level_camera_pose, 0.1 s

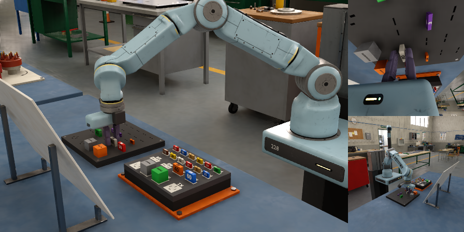R -182 501 1173, 0 100 0, 80 0 61, 18. Base. Camera 537, -1 35 94, 100 2 0
R455625543500600500580500561018 B500500500

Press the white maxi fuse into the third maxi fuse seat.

hold
